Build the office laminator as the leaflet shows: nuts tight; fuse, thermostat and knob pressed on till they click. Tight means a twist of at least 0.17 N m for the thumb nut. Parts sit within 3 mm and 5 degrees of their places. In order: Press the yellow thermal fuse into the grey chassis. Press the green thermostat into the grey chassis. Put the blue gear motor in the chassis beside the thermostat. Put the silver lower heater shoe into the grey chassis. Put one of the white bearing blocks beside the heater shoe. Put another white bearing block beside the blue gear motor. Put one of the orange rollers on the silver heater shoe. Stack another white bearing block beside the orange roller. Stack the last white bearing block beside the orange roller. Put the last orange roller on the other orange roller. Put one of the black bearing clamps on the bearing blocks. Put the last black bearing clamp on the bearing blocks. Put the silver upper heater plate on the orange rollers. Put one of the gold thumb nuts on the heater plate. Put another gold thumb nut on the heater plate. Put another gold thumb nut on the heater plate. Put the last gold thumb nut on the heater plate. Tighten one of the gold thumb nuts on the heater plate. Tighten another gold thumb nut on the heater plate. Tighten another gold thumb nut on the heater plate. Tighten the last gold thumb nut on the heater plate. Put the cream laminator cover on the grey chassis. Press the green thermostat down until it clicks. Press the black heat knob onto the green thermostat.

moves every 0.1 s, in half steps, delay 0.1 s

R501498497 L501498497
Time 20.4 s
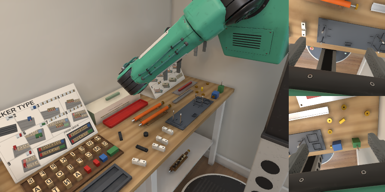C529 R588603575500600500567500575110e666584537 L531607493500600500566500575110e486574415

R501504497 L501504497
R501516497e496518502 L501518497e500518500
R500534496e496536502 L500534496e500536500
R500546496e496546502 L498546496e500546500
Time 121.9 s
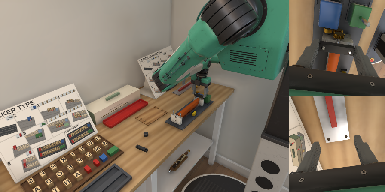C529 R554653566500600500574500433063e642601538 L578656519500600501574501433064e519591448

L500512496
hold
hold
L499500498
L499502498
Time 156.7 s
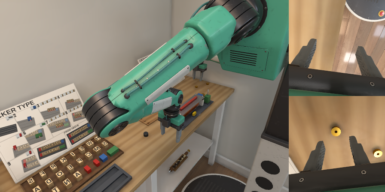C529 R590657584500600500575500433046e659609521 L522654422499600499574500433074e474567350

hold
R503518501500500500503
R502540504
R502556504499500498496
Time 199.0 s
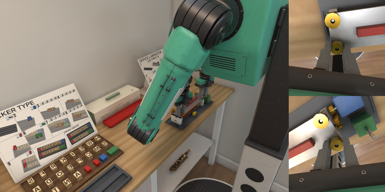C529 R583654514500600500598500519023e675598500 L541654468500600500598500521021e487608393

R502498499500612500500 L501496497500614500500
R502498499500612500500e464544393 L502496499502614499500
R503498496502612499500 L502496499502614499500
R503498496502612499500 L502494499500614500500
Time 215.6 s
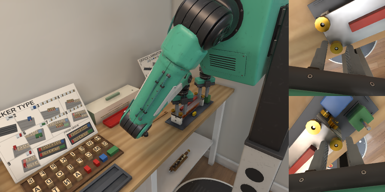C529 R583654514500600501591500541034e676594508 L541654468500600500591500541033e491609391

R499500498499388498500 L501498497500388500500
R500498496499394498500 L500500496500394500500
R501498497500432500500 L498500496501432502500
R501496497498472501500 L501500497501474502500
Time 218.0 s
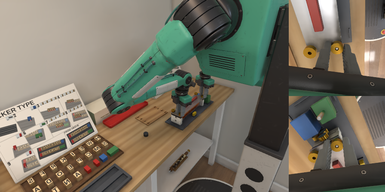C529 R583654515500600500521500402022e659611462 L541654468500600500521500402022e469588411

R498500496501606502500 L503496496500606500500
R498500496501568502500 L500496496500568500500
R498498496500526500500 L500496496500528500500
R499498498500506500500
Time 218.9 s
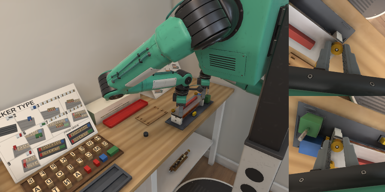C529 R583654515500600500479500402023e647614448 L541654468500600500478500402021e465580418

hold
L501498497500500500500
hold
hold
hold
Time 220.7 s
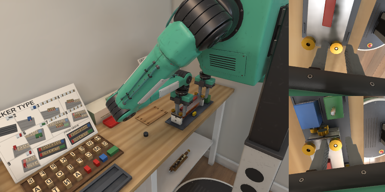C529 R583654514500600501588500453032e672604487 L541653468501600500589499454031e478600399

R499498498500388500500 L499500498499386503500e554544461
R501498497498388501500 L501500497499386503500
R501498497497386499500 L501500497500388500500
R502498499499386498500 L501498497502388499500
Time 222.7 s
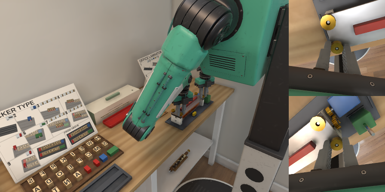C529 R583654514500600500598500518022e675596503 L541654468500600500598500518023e486607393

R501498497499424498490
hold
R500498500500498500500
hold
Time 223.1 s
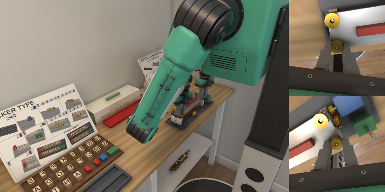C529 R583654514501600500588500548021e675592511 L541654467500600499587500549021e493610390

R502498499500506500500 L500500500502508499500
R502498499502526499500 L502500499502528499500
R502498499502538499500 L502500499500540500500e469482519
R502498499500528500500 L502500499500528500500
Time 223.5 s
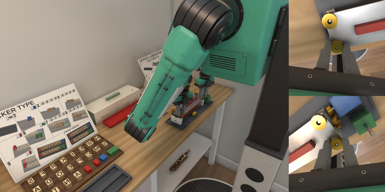C529 R583654514501600500594499534021e675594508 L541654467500600500594500535021e489609391

L502500499500512500500
hold
hold
L502500499500514500500
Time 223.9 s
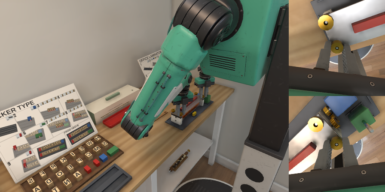C529 R583654514500600499595500530021e675595507 L541654468500600499595500531021e488608392

L502498499500526500500
L502498499502520499500
hold
hold
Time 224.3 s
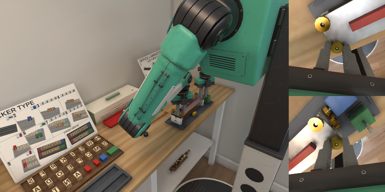C529 R583654514500600499595500530021e675595507 L541654468500600500598500519022e486607393

L502498499500516500500
L502498499500528500500
L502498499500520500500
hold
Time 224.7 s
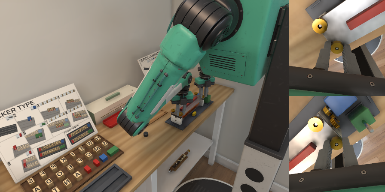C529 R583654514500600499595500530021e675595506 L541654468500600500600500507022e484605395

hold
L502498499500524500500
L502498499500544500500
L502498499500534500500
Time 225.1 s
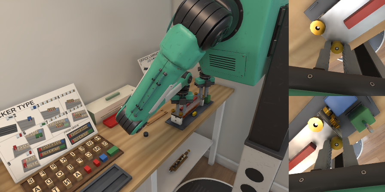C529 R583654514500600499595500530021e675595506 L541654468500600500600500491022e482604397

hold
hold
L504498498502524499500
L503500496502544499500
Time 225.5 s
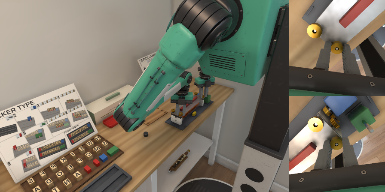C529 R583654514500600499595500530021e675595506 L541654468500600500598500479021e481602398

L502500499500534500500
hold
hold
L504498498502524499500
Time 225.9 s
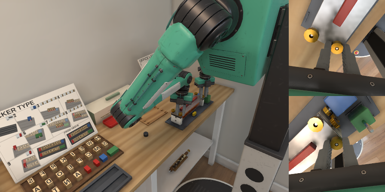C529 R583654514500600499595500530021e675595506 L541654468500600500594500465021e479601400

L504498498502544499500
L503498496499534498500
L503498496
L503498496500504500500
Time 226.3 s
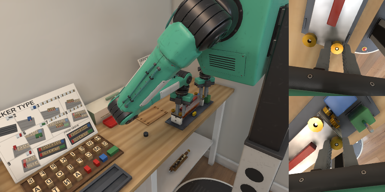C529 R583654514500600499595500530021e675595506 L541654468500600500585500447022e476598402

hold
L503498496500504500500
L504498498500514500500
L504498498500524500500
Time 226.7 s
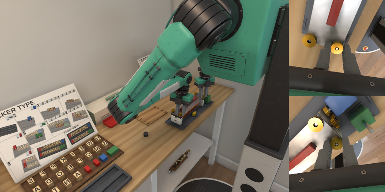C529 R583654514500600499595500530021e675595506 L541654468500600500583500444022e476598402

L504498498500520500500
hold
hold
L503498496499514498500e489488510
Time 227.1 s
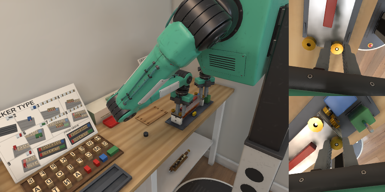C529 R583654514500600499595500530021e675595506 L541654468500600500577500437022e475597403

L503498496499526498500
L503498496500520500500
L503498496500508500500
hold
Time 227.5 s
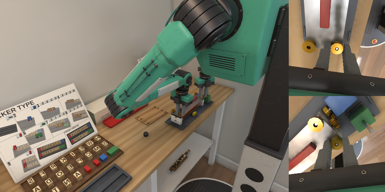C529 R583654514500600499595500530021e675595506 L541654468500600500569500428022e473594405

hold
L505498496500524500500
L505500496500544500500
L505500497499534498500
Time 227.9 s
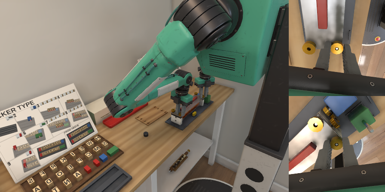C529 R583654514500600499595500530021e675595506 L541654468499600500557500418022e471592407

hold
hold
L503498496500524500500
L503498496500542500500
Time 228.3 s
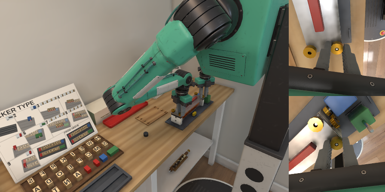C529 R583654514500600499595500530021e675595506 L541654468500600500547500412021e470591409

L503498496500532500500
hold
hold
R501498497500500500500 L501498497500500500500
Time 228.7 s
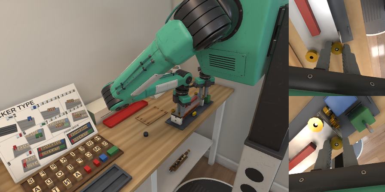C529 R583654514500600499595500530021e675595506 L541654468499600500534500406021e469589411

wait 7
R501498497500500500515 L501498497500500500514
R501498497500500500510 L501498497500500500511
hold
hold
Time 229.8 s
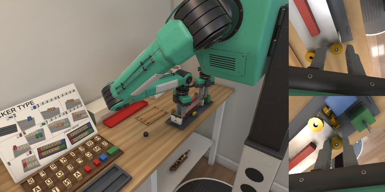C529 R583654514500600499595500530021e675595507 L541654468500600500534500406032e469589411

hold
hold
hold
R499488498502504499500 L499488498
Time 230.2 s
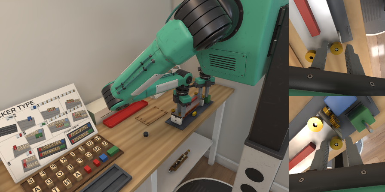C529 R583654514500600499595500530031e675595506 L541654468499600500534500406032e469589411

R498472501503510501504 L501470497502496499503
R495466504503518501500 L495462503502486499500
R494474505502528499500 L485468510500476500500
R490482507500536500500 L481476516499470498500
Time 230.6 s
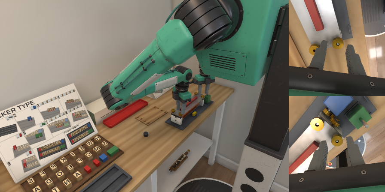C529 R582648515500600500599500517035e674596505 L540647469500600500543500410035e468588410

R489486510500538500500 L481484516500468500500
R489490510500538500500 L481490516500468500500
R491492509500538500500 L482490518500468500500
R490494507500538500500 L479492517500468500500
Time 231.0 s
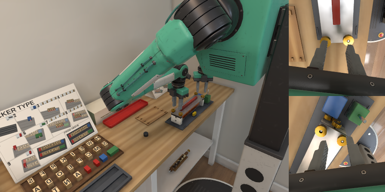C529 R580646518500600500599500489035e671601499 L536645473500600500563500422035e469589409

R490492507502536499500 L479492517500470500500
R490492507502536499500 L484494512502478499500
R490492507500538500500 L491496504
R488494508500538500500 L497498499501498502500
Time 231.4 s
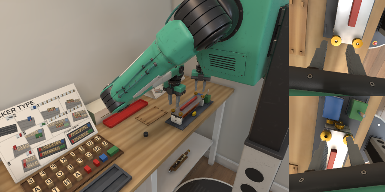C529 R578645520500600500592500462035e665606493 L532644476501600500575500433035e469590408

R487492511503538501500
R485492511503536501500e470518483
R485494511500536500500e469518486
R491496509500528500500
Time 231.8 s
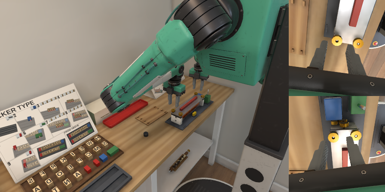C529 R575644523500600500579500438035e659610489 L532644476500600500575500433035e469589408

R496496502
hold
R501498497
hold
R501512497 L500512496
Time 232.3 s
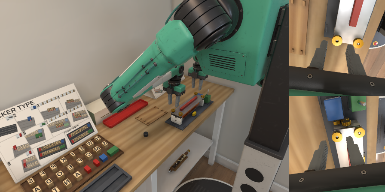C529 R574644523500600500575500434035e658611488 L532644476500600500575500433035e469589408

R500530496 L499534494
R500542496 L499546494
R501542497 L499546498
R499530498500474500500 L500532500499474498500
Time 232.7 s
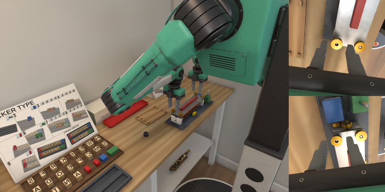C529 R574651523500600500575500434035e659611486 L532651476500600500575500433035e471592406

R497514499500434500500 L502514499499434498500
R500502500500408500500e530464590 L501502497500408500500
R502498499500400500500 L501498497501398502500e539540470
R501498497500398500500 L501498497501398502500
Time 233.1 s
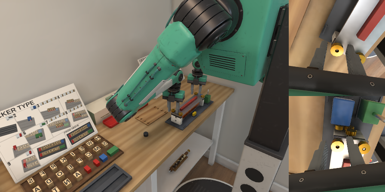C529 R574654523500600500598500478035e664604501 L532654476501600500597499477035e478600400

R498498496500398500500 L501500497500398500500
R498498496499398498500 L501500497500398500500
R498498496497400499500 L501498497500398500500
R501498497498400501500 L501498497500400500500e557534475
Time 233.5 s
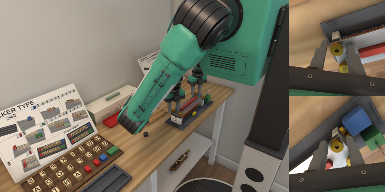C529 R574654523501600501586499551035e666595518 L532654476501600500586500551035e490608394

R501500497500400500500 L500498496500400500500
R501500497500424500500 L501498497501424502500
R500498496500466500500 L501500497501466502500
R500498496500492500500
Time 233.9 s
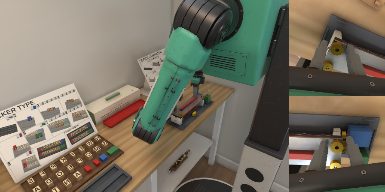C529 R574654523500600501541499591035e666589527 L533654476501600500541500591035e499613390

R498498496500500500484 L498498496500500500485
hold
hold
hold
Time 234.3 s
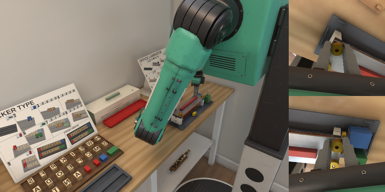C529 R574654523500600500541499591021e666589527 L532654476501600500540500591023e499613390

hold
R501498497500528500500 L501498497500530500497
R501496497500574500500 L501498497500574500497
R499496498500604500500 L501498497500604500500e428462530
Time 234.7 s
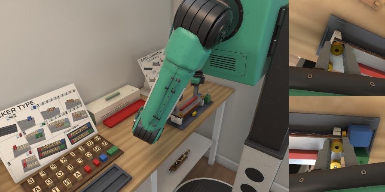C529 R574654523501600500569499572021e666592523 L532654476500600500569500572022e495611392

R499498498501612502500 L499498498502612499500
R499498498501614502500 L499498498502612499500
R499498498500614500500 L500498500500612500500
R501498497500612500500 L500498500500612500500
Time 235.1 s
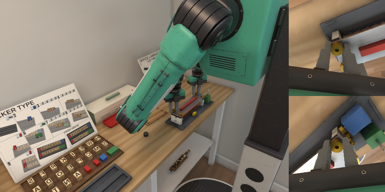C529 R574654523501600500600499508021e665602507 L532654476500600500600500508021e481602398

R501498497501612502500 L500498500500614500500e446448541
R501498497501614502500 L502498499502614499500
R501498497500614500500 L502498499502612499500
R500498496500614500500 L502498499500612500500
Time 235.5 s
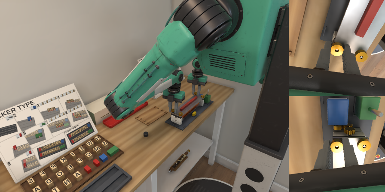C529 R574654523500600500573500431022e658611485 L532654476501600500572500431021e471592406

R498498496500612500500e437532401 L502498499500612500500
R498500496501612502500 L502498499500612500500
R496500497503612501500e422522406 L502498499502612499500
R496500497500586500500 L501498497502586499500
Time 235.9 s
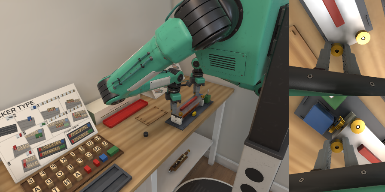C529 R574654523500600501490501401022e644617464 L532654476501600500490500401021e464581415

R497500499500542500512 L502498499500542500512
R499498498500484500500 L500498500500484500500
R499498498500428500500e553490564 L499498498501428502500e511526477
R502498499500396500500 L500498496501396502500
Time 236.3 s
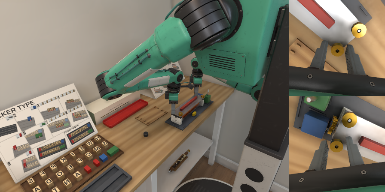C529 R574654522501600500503500400034e645617465 L532654476500600500503500400033e464581415

R502498499498386501500 L504498498500388500500
R502498499498386501500e566470606 L502498499500388500500
R499498498498386501500 L499498498500388500500
R499498498498386501500 L499500498500386500500
